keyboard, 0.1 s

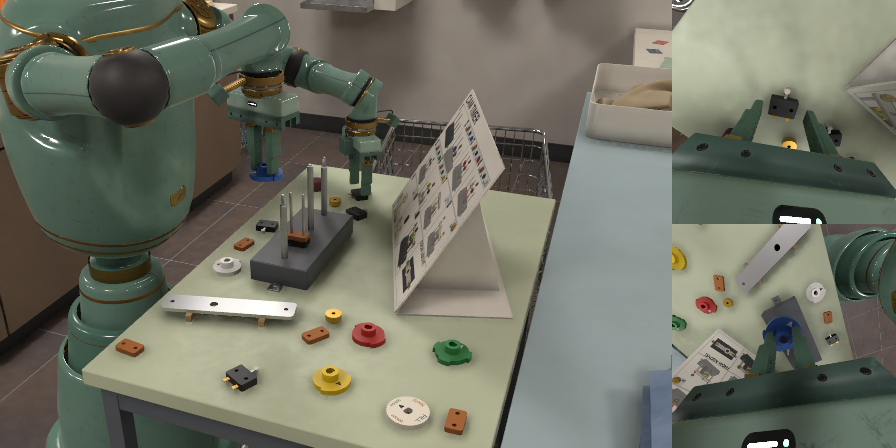R -115 436 1108, -1 100 0, -83 0 56, 23. L 56 630 1480, 0 100 0, 35 0 -94, 57. Base. Camera 662, 0 44 90, 100 0 0

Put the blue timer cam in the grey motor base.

R> d8 w16 e4 x10
